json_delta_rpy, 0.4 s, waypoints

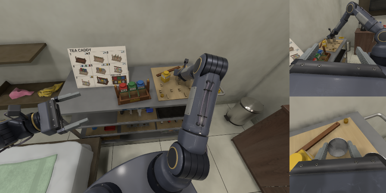R 620 -592 90, 68 -48 -56, -58 -82 0, 57. L 364 95 329, 11 -99 -7, -98 -9 -20, 110. Base. Camera 43 -31 692, 58 -25 -77, -39 -92 0

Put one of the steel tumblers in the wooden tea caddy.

{"right": {"position": {"x": -1.2, "y": 20.8, "z": 89.4}, "rotation": {"roll": 0.0, "pitch": 0.0, "yaw": 1.5}, "grip": 0.38}, "left": {"position": {"x": 0.1, "y": -0.1, "z": 0.0}, "rotation": {"roll": -0.1, "pitch": -0.1, "yaw": 0.0}}}
